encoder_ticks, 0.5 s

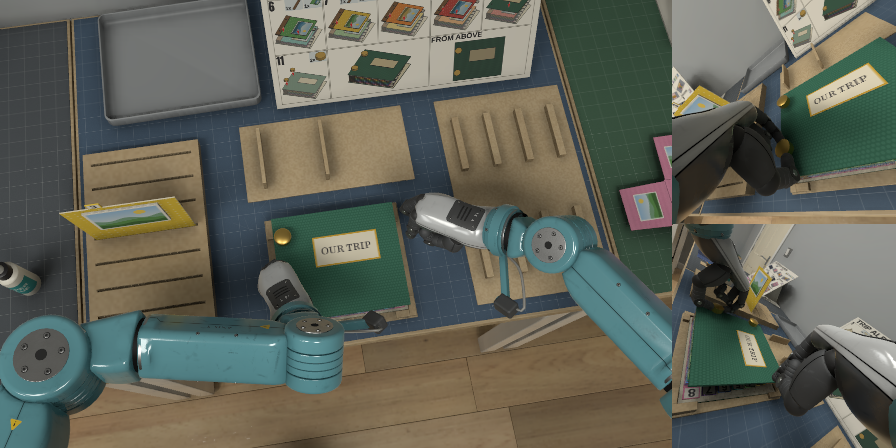R joints 103 78 -103 104 133 -33 -52, 525 -288 82, 14 32 -94, 61 72 33, 0, tips 21 44 80, 18 46 124, 6 43 74. L joints 92 -12 -92 88 48 -109 119, 460 -103 41, 0 0 -100, -92 -40 0, 8, tips 16 -31 106, 18 -62 107, 7 -45 63. Torso joints 205. Base. Camera 275 -143 979, 29 -4 -95, -14 -99 0
3219,2933,872,3233,3566,1673,1460,0,21,44,80,18,46,124,6,43,74,3095,1908,997,3053,2589,803,3400,8,16,-31,106,18,-62,107,7,-45,63,205,0,0,2048

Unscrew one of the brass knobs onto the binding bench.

3219,2934,872,3233,3566,1673,1460,0,21,44,81,17,47,125,6,43,74,3098,1909,1003,3055,2592,798,3397,0,18,-40,101,20,-48,100,7,-44,63,205,0,0,2048
